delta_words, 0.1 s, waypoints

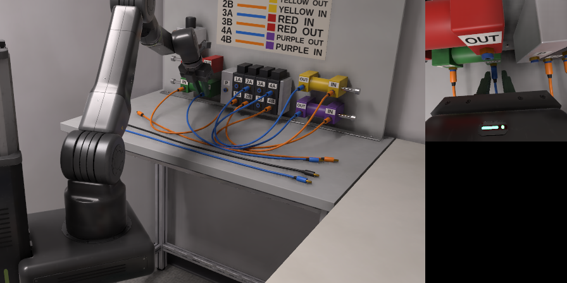R -17 493 1787, 27 87 42, 84 0 -54, 24. Base. Camera 565, 1 36 93, 100 -4 0

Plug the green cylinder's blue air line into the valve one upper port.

R right 1 up 12 near 12 ccw 1 B500500500
